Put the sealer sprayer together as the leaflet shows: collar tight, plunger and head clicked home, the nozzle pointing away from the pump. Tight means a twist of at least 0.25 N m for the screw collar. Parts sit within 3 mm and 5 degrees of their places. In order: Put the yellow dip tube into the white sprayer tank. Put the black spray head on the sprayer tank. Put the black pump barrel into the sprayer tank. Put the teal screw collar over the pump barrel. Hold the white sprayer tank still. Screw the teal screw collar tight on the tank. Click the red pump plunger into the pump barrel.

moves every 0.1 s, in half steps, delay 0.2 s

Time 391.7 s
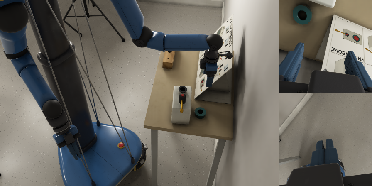C548 R418787422532582452416500445005e358715515 L570782516500600500506500600076e492727536

B500491486
hold
hold
hold
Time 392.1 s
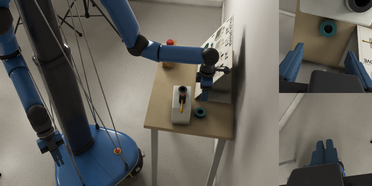C548 R406787417528582450413500451005e354715514 L564782501500600500512500599076e489727528

hold
hold
hold
L497518501
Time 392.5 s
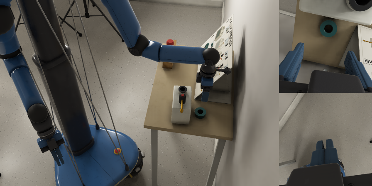C548 R407787418528582450413500451005e354715514 L565782502500600500512500599076e490727529

L500544506
L502572507500498500500
L501588504
L498590506
